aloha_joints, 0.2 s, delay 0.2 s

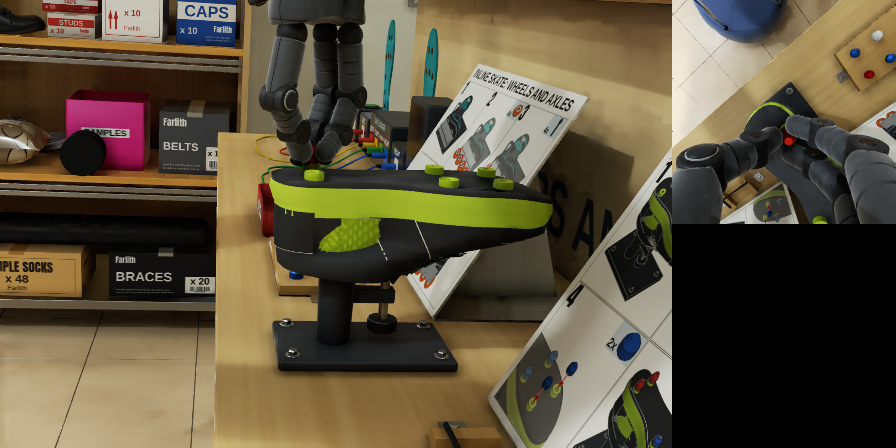R joints 152 31 -117 118 -75 50 123, 565 -124 214, 0 -1 -100, 68 73 -1, 0, tips 0 -13 176, 15 10 177, -15 8 177. Torso joints 328. Base. Camera 473 -968 359, 14 96 -26, 99 -13 7
[2.659, 0.537, -2.033, 2.054, -1.308, 0.872, 2.154, 0.00, 0.000, -0.013, 0.176, 0.015, 0.010, 0.177, -0.015, 0.008, 0.177, 0.328, 0.000, 0.000, 0.000]

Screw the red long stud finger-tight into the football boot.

[2.657, 0.537, -2.033, 2.053, -1.308, 0.872, 2.157, 0.03, 0.000, -0.016, 0.176, 0.015, 0.016, 0.177, -0.015, 0.015, 0.177, 0.328, 0.000, 0.000, 0.000]
